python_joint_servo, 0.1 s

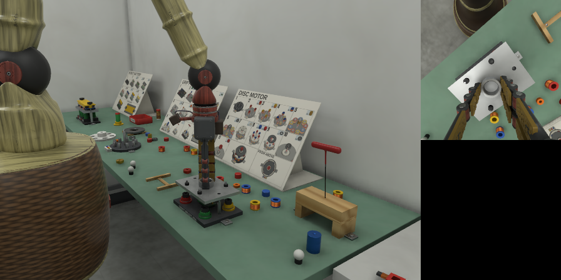R joints 21 7 41 106 0 25 7, 445 -154 93, 0 0 -100, 47 88 0, 40. Torso joints 260. Base. Camera 98 -934 449, 40 87 -28, 91 -42 -1
arm.servo_j([0.358, 0.130, 0.721, 1.849, 0.008, 0.437, 0.126])
arm.gripper.move(0.040)
torso.move(0.260)
base.move(0.000, 0.000, 0.000)

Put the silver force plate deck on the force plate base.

arm.servo_j([0.356, 0.140, 0.733, 1.846, 0.001, 0.410, 0.135])
arm.gripper.move(0.031)
